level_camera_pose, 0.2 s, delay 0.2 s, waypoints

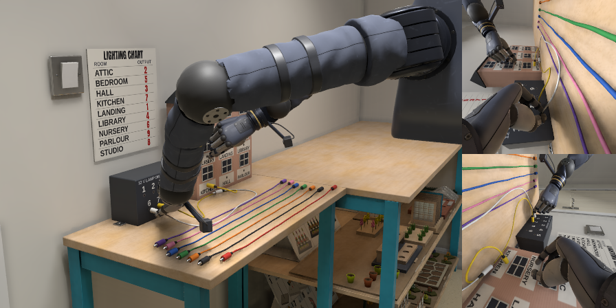R -49 292 1362, -65 63 43, -55 0 -83, 2, tips 15 34 125, 16 60 125, 6 43 74, -10 40 66, -22 39 60. L -172 387 1150, -60 63 49, -48 21 -85, 0, tips 15 -37 124, 16 -55 126, 6 -44 68, -10 -40 61, -21 -40 55. Base. Camera 1199, 0 21 98, 100 1 0
R488573590435563543445500417002t500500500i500500500m500500500r500500500l500500500 L457597537440563549452521415000t500500500i500500500m500500500r500500500l500500500 B500500500

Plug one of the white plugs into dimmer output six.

R488573591435563543445500417002r500500499 L456597538t501490497i502510497m500499497r500499497l500499498
